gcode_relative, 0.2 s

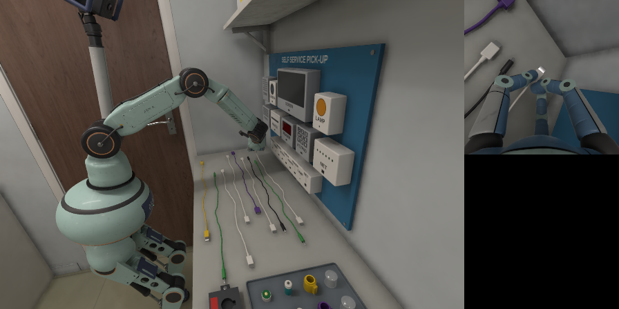R 596 279 65, 14 75 -65, 93 12 34, 7, tips 0 -16 147, -9 -6 129, -7 4 145. Base. Camera 319 -789 539, 12 90 -42, 98 -17 -9

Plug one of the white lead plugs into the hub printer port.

G91 G1 X-6.8 Y-15.3 Z18.3 A-0.5 B2.4 C-7.4 S4.0
